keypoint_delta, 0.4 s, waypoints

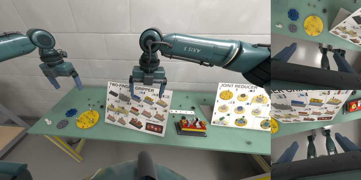R 47 256 299, 0 100 0, 100 0 -9, 110. L -330 261 360, 0 100 0, 100 0 -9, 110. Base. Head 5 38. Camera 596, 0 61 79, 100 0 0

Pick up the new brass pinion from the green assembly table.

R499501502501500500501499500 L499501502501500500501501500 B549539461
